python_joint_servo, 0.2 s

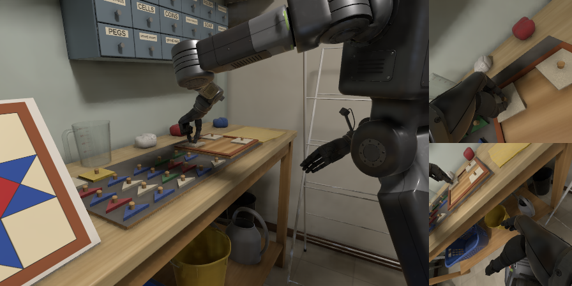R joints -16 26 -28 118 43 -45 57, 255 -8 -9, -21 87 -45, 91 0 -42, 96, tips 15 -12 123, 21 106 124, 4 106 125, -13 107 122, -28 104 102. L joints 67 47 -87 81 38 -66 84, 573 342 47, 0 0 -100, -82 -57 0, 2, tips 15 -34 124, 16 -56 126, 7 -44 68, -10 -41 61, -22 -40 55. Torso joints 397. Base. Camera -390 665 305, 88 -39 -26, -41 -91 -1
right.servo_j([-0.277, 0.446, -0.492, 2.051, 0.746, -0.791, 0.997])
right.gripper.move(0.096)
right.move_thumb(0.015, -0.012, 0.123)
right.move_index(0.021, 0.106, 0.124)
right.move_middle(0.004, 0.106, 0.125)
right.move_ring(-0.013, 0.107, 0.122)
right.move_little(-0.028, 0.104, 0.102)
left.servo_j([1.174, 0.812, -1.516, 1.408, 0.664, -1.147, 1.466])
left.gripper.move(0.002)
left.move_thumb(0.015, -0.034, 0.124)
left.move_index(0.016, -0.056, 0.126)
left.move_middle(0.007, -0.044, 0.068)
left.move_ring(-0.010, -0.041, 0.061)
left.move_little(-0.022, -0.040, 0.055)
torso.move(0.397)
base.move(0.000, 0.000, 0.000)

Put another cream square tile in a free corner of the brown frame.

left.servo_j([1.172, 0.815, -1.516, 1.409, 0.663, -1.146, 1.466])
left.gripper.move(0.000)
left.move_thumb(0.015, -0.035, 0.124)
left.move_index(0.016, -0.055, 0.126)
left.move_ring(-0.010, -0.040, 0.061)
left.move_little(-0.021, -0.040, 0.055)
